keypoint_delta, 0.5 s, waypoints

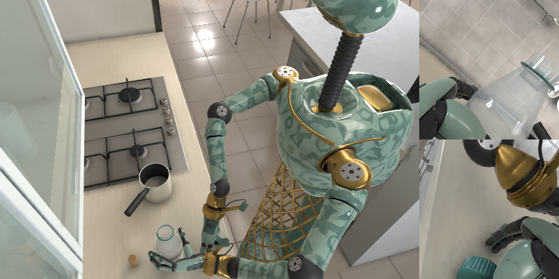R 4 896 363, 0 100 0, -39 0 -92, 60, tips 13 3 104, 17 76 106, 4 75 105. L -116 803 334, -68 0 74, 74 0 68, 81, tips 13 10 103, 18 -89 104, 3 -90 105. Camera 910, 0 75 66, 100 0 0

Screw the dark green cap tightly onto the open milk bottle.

R500500501496500489505500511t500507500i500494500m500493500 L500500500496500496505500504t500493501i500508501m500507500
